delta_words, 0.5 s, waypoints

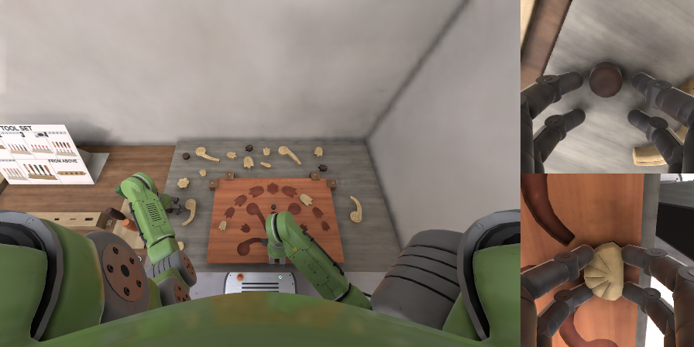R 59 789 109, 0 99 -12, -2 -12 -99, 21, tips 20 -18 145, 18 19 146, -18 20 146, -18 -20 146. L -391 822 275, 0 100 0, 89 0 46, 40, tips 18 28 147, 18 -28 146, -18 -28 147, -18 27 147. Base. Head 0 60. Camera 841, 0 87 50, 100 0 0

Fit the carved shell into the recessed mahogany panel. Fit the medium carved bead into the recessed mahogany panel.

R down 4 near 3 tipaway 8 close 15t499513495i503479492m503476490r503524490 L right 1 down 1 tipaway 0 close 1t500500500i500500500m500500500r500500499 B500500500
